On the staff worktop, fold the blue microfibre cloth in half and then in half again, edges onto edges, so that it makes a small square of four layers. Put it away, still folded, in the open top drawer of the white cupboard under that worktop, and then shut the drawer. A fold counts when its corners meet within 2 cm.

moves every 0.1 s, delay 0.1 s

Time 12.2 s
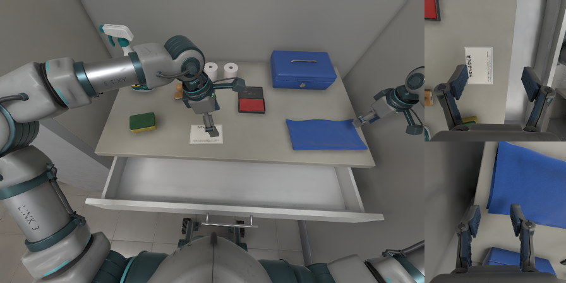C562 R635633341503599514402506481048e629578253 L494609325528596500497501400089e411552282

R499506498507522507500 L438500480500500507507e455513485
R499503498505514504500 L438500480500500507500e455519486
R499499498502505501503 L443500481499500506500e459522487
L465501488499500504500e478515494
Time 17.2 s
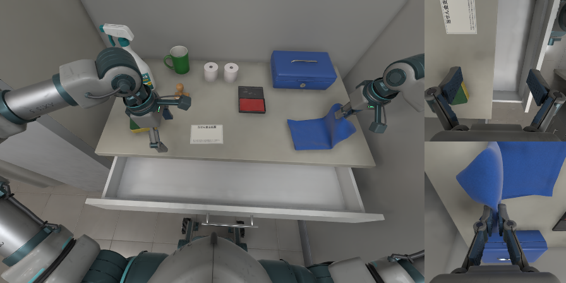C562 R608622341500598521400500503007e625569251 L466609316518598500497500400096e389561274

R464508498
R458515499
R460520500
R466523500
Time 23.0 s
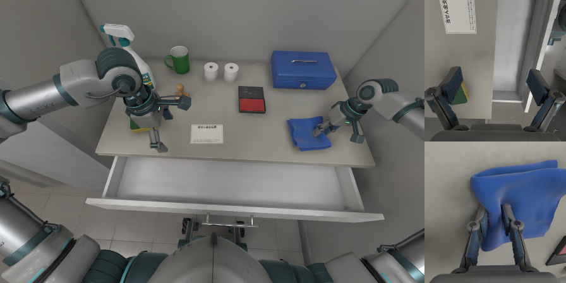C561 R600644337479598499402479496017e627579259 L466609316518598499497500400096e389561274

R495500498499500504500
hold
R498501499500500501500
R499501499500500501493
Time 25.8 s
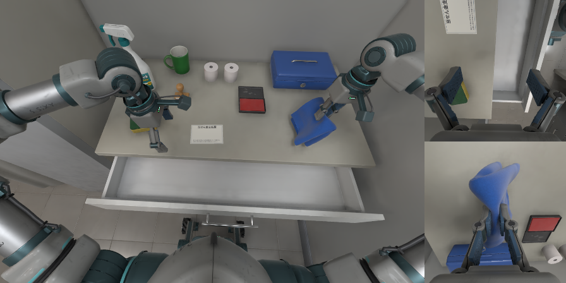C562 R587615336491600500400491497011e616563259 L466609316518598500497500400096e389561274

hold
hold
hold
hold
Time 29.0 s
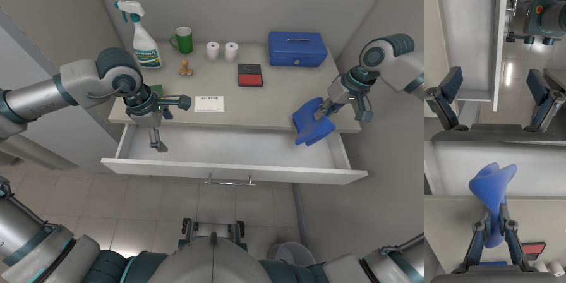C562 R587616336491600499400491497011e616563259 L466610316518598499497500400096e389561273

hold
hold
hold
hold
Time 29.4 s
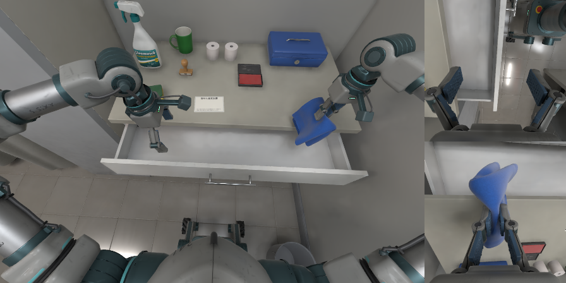C561 R587615336491600500400491497011e616563259 L466609316518598500497500400096e389561274

hold
hold
hold
R499498499
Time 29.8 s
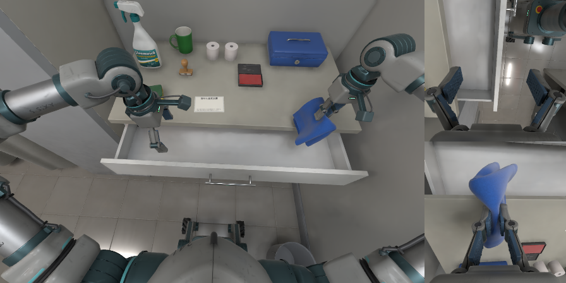C562 R586615336491600500400491497011e616563259 L466609316518598500497500400096e389561274

hold
R498498497
R488500488500502499500
R476503477500505498500
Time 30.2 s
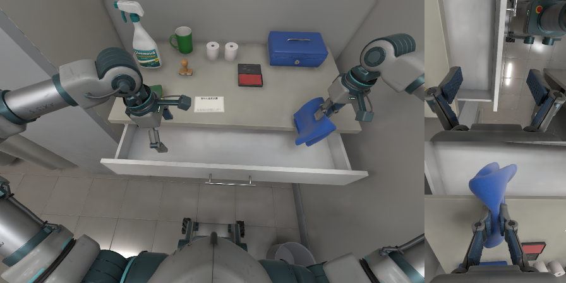C562 R586615335491600500400491497011e616562258 L466609316518598499497500400096e389561274

R468507476501506497500
R467514482500505497500
R471527493499504497500e493502515
R478540503500502498500e496513524
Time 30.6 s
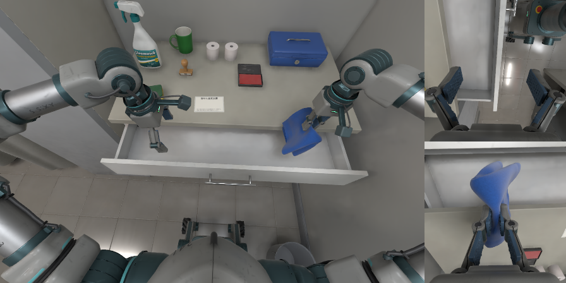C561 R573621327496600500400496504011e615560259 L466609316518598500497500400096e389561274

R487547505500500500500e500518522
R495547503500500502500
R505544500501501503500
R514540498501501503500
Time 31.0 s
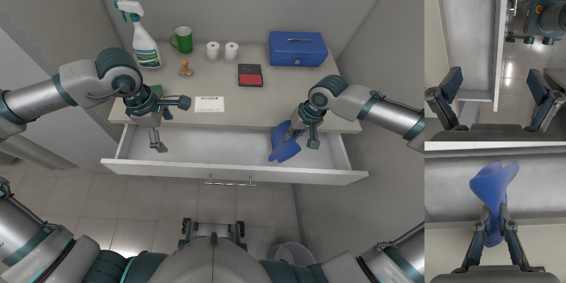C562 R568641328496600500400496505011e616568264 L466609316518598499497500400096e389561273

R525534498
R533529498
R537525497500500498500
R539523497500500497500
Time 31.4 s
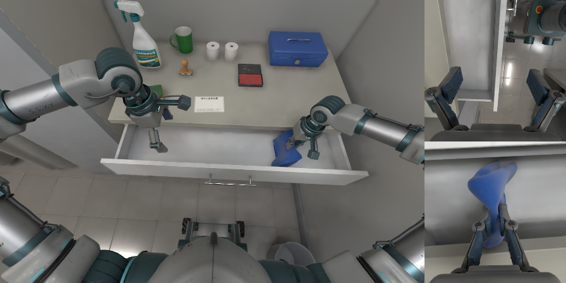C562 R580657328493600500400493505011e623576262 L466609316518598500497500400096e389561273

R540523497500500499500
R539523497500501503500 L501500498500500500486
R536522496501501508500 L511510492502500501500
R532518497501500512500 L523521486504500503473
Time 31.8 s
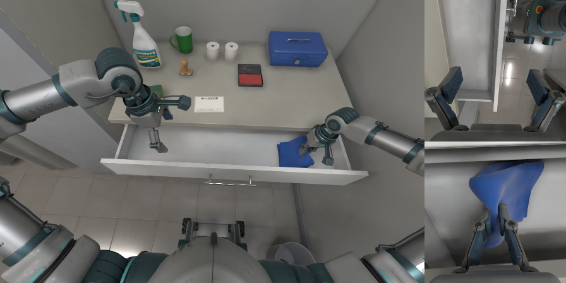C562 R597668327491600500401491505011e631585256 L467610315518598500498500400091e390561274

R525514497501500513500 L528527483505500503500
R518511498501501512519 L529529483505500503487e523489511
R513505498501501507500 L527529483505500503500e528488511
R510499498500500502536 L526530483505500502481e530490512
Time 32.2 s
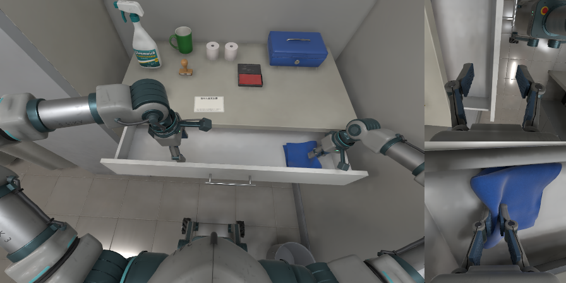C562 R607674326473596501404473505019e635594251 L479623309512599507497507400055e400556279

R508487498500500497500 L524532484504500502500e533491513
R507473500500500493513 L523532486504500502480
R503462499500500493500 L523533487505500502500
R500453499500500494503 L521535488505500502480
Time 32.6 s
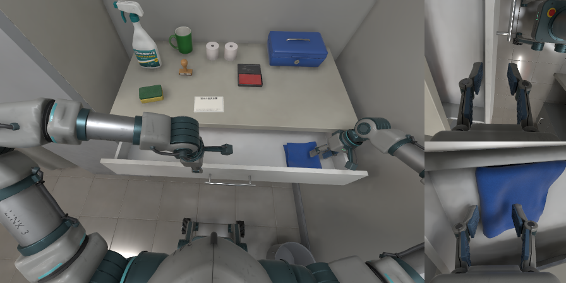C562 R611667326478598501403478505053e635590248 L491637302507599513497514401027e416552284

R499450498499500495500 L519537491505501502500
R499449499499500496504 L517538495505501502481e549502512
R499449499499500496500 L512540501505500502500
R499451499499500496500e493484503 L507538507505500502500
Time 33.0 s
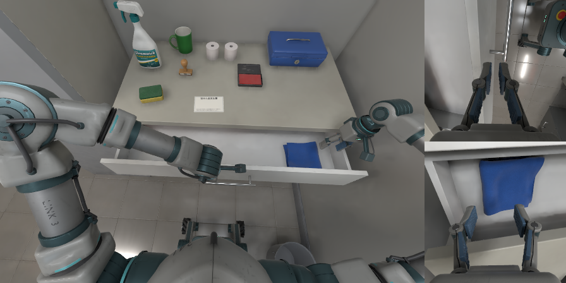C561 R611646326485599502401485505061e633582246 L499655299503598520495520402000e437552289

R498468499 L503524506503500501500
L500507503502500500500
hold
R499498498
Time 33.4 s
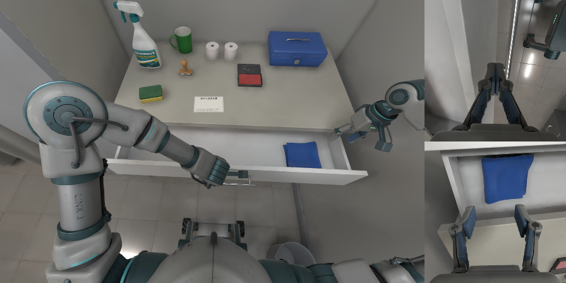C562 R611636326488599501401488505061e632580247 L500664302501597524495524403000e443555291

L499499499
hold
R492503499499500498497
R477512500497500494500
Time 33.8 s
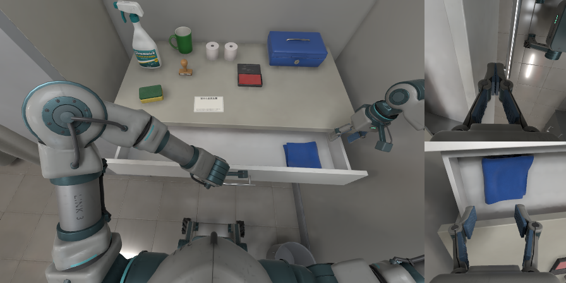C561 R611636326488599500401488505061e631580247 L500664302501597524495524403000e443555292

R465519500496501490496
R462522500495501489500
R464523500495500490500
R466525499496500491500
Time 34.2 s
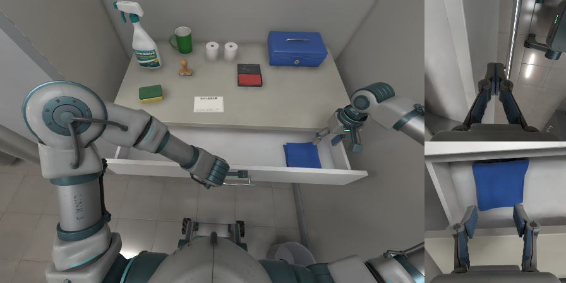C562 R597645327503600493400503506056e623573259 L500664302501597524495524403000e443555292

R469528499496500491496
R473531499495500491500e476505537
R477535500495501490500e483521537
R484538499496501490500e486527534
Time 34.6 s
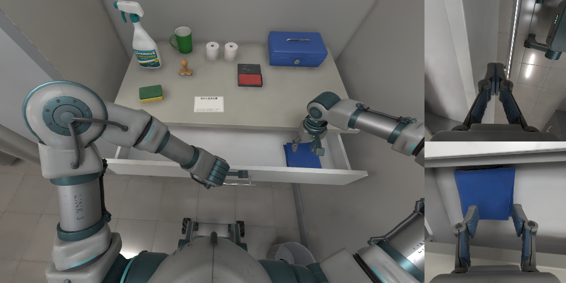C561 R584659326518597485402519506052e613575274 L501664302501597524495524403000e443555292

R491532499497500493500e487521526
R496514499499500497500
R498501498500500499497
hold
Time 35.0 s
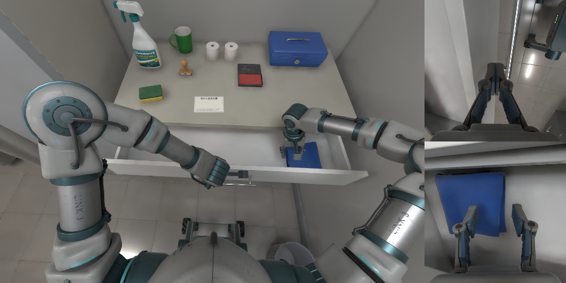C562 R581670326526595481404528505052e610580280 L501664301501597524495524403000e443554291

hold
hold
hold
R500511500
R500524500
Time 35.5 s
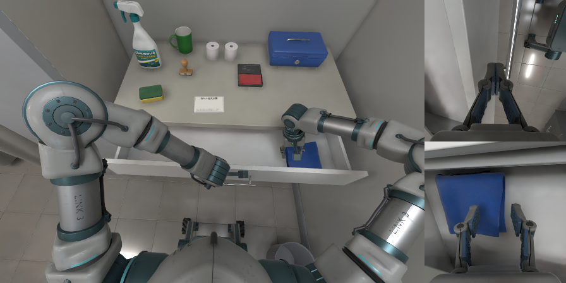C562 R581670326526595481404528505049e610581281 L501664302501597524495524403000e443554291

R500523499
R500514499500500500487
R501506499
R505503498501500500477
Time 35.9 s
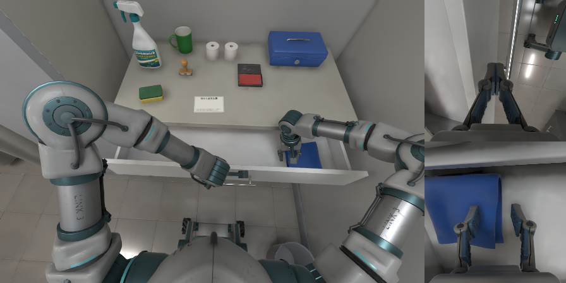C562 R581679326526595481404527505042e609584283 L501664302501597524495524403000e443555291

R508503498
R509502499500500500490
R508501499499500499490
R507500498499500499491
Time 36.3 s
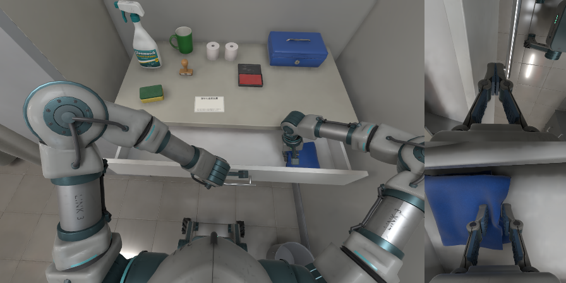C561 R584679326526595482404527505016e611584282 L501664302501597524495524403000e444555292

R506500498500500500493
R505499498500500500495
R503499498
R501499499
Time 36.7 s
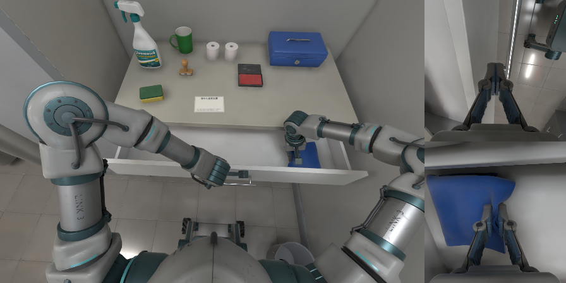C561 R586679326526595481404528505007e612584281 L501664302501597524495524403000e444555292

R500497499
R501495499
R503488499
R506481498
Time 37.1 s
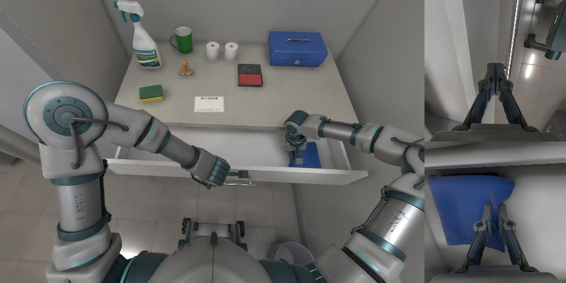C562 R587678326526595481404528505007e612583280 L501664302501597524495524403000e444555291

R511481498
R514485498
R509492498
R503497499
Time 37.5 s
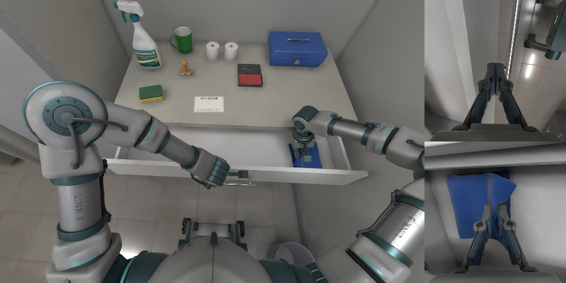C562 R592671326526595481404527505007e615581276 L501664302501597524495524403000e443555291

hold
hold
hold
R515486498
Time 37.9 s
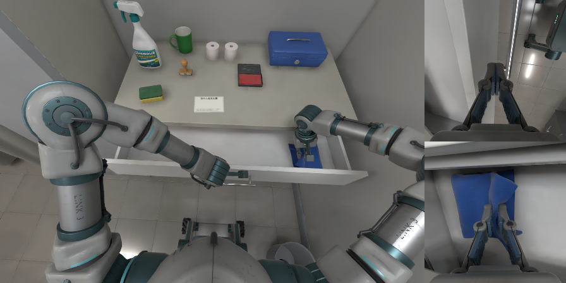C562 R592671326526595481404528505007e615581276 L501664302501597524495524403000e443554291

R530475497
R537475496
R533484496
R511500499
